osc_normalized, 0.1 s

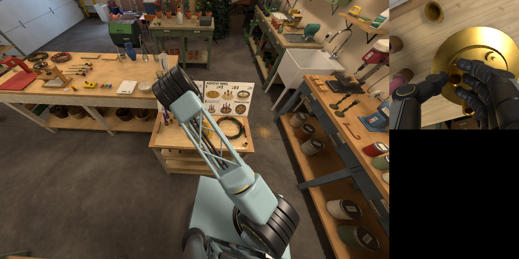R 661 376 83, 0 0 -100, -23 -97 0, 22, tips 0 -21 175, 30 13 176, 0 24 178, -30 13 176. Camera 9 221 964, 55 13 -83, 23 -97 0

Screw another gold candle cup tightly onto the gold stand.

[-0.001, -0.002, -0.003, -0.006, 0.000, -0.276, 0.91, 0.000, 0.010, 0.000, 0.000, 0.000, 0.000, 0.000, -0.006, 0.000, 0.000, 0.000, 0.000]
